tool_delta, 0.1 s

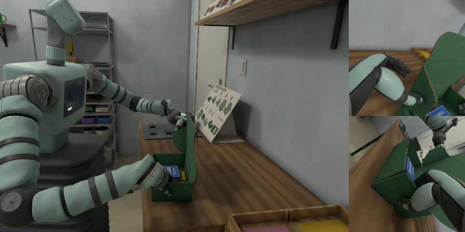R -9 442 676, 33 92 21, 11 -26 96, 4, tips 10 31 104, 14 46 103, 4 49 104. L 53 330 902, -4 47 -88, -100 0 4, 52, tips 12 -6 104, 18 -70 105, 3 -70 105. Camera 1276, 0 27 96, 100 -2 0

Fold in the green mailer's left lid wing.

R500500501500500500496t512527487i502486494m500489495 L496504490503501499493t500495500i500503500m500503500
